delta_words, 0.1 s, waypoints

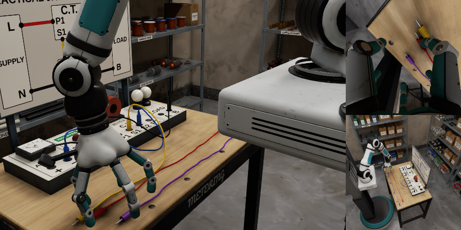R -112 405 593, 22 97 -6, 57 -8 82, 123, tips 0 -70 147, 66 -21 147, 41 56 147, -41 56 147, -66 -21 147. Base. Camera 1267, 0 36 93, 100 1 0

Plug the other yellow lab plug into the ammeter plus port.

R down 21 tipaway 0 open 1t500500500i500500500m500499500r500499500l500500500 B501500500
